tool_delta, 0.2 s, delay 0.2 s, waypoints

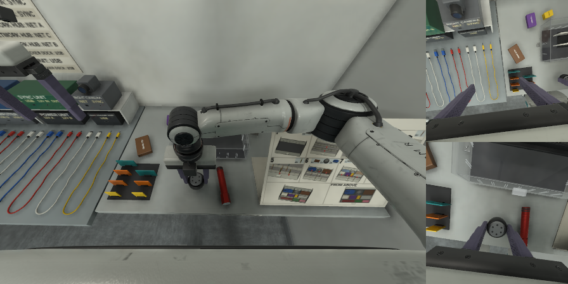R -57 460 199, 0 100 0, 100 0 0, 56. L -436 261 299, 0 100 0, 100 0 0, 128. Base. Head 0 52. Camera 517, 0 79 62, 100 0 0

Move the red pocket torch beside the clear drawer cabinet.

R488565465500500500493 L500500500 B499500500 E505498
